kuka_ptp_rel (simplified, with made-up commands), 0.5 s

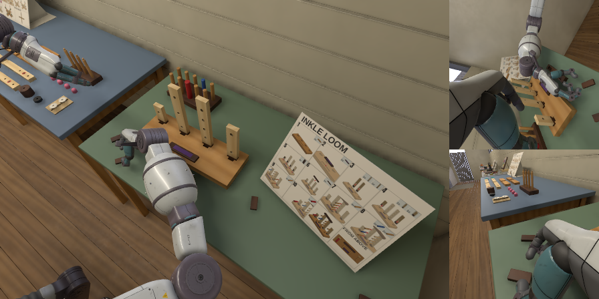R joints 106 17 -77 96 98 -57 13, 590 261 816, -54 21 -82, 36 93 0, 25, tips 24 25 135, 25 88 135, 9 54 92. L joints 153 94 -93 118 120 -62 -67, 612 429 1080, 58 0 -82, -14 98 -10, 37, tips 21 -19 153, 21 -97 155, 9 -54 93. Torso joints 280. Base. Camera 545 -456 1637, 36 46 -81, 76 -65 -3

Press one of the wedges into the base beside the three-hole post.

R: PTP_REL {A1 -0.49, A2 -0.15, A3 -0.22, A4 -0.22, A5 -0.37, A6 0.27, A7 -0.27}
R: GRIP(24.1)
R: SET_thumb({thumb_x 0.5, thumb_y 1.3, thumb_z -0.4})
